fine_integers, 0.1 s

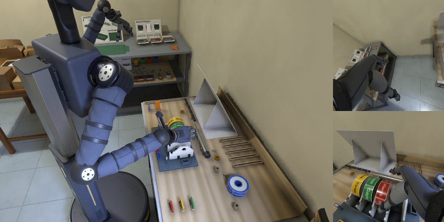R 318 -340 137, 46 44 -77, 80 -58 14, 96, tips 12 -14 122, 22 111 122, 4 115 124, -14 120 117, -31 110 99. L 528 296 421, 0 0 -100, -100 0 0, 96, tips 15 12 123, 21 -106 124, 4 -106 125, -13 -107 122, -28 -104 102. Base. Camera -305 -808 891, 58 53 -62, 67 -75 -1
31799,-33971,13673,-24624,-13286,-9730,9600,1193,-1409,12204,2207,11118,12203,430,11495,12386,-1369,11972,11676,-3099,11002,9855,52787,29560,42105,22210,-22199,-3,9600,1503,1198,12309,2112,-10566,12424,398,-10620,12530,-1256,-10691,12154,-2816,-10436,10223,0,0,0

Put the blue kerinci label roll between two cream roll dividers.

30908,-35975,15711,-25111,-14474,-8546,9600,1186,-1403,12219,2215,11329,12097,437,11490,12390,-1428,11961,11683,-3165,11166,9782,52790,29505,42123,22213,-22202,-5,9600,1502,1198,12309,2112,-10566,12424,398,-10620,12530,-1257,-10690,12154,-2817,-10436,10223,-28,-3,-2
